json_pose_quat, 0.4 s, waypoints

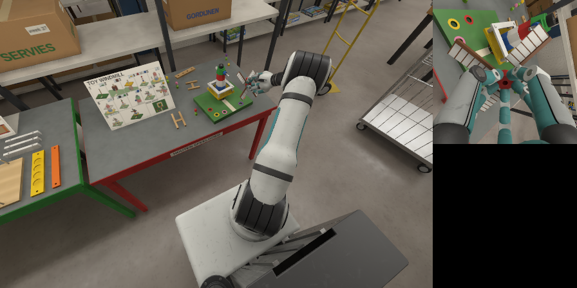R 663 -406 228, 75 33 -57, 43 -90 4, 21, tips 0 -18 147, 17 -5 146, 11 15 148, -12 16 147, -17 -5 147. Base. Camera 5 151 888, 49 -25 -83, -46 -89 0
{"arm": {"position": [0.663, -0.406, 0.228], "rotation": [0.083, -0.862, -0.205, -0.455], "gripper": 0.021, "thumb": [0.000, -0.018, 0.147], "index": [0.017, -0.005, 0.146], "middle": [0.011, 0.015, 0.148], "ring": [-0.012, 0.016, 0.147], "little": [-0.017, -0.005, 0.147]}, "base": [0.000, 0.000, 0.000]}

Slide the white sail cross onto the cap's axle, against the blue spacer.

{"arm": {"position": [0.690, -0.356, 0.237], "rotation": [0.118, -0.780, -0.070, -0.610], "gripper": 0.007, "thumb": [-0.001, -0.003, 0.139], "index": [0.003, 0.003, 0.137], "middle": [0.000, -0.004, 0.135], "ring": [0.001, 0.000, 0.136], "little": [0.002, -0.002, 0.136]}}
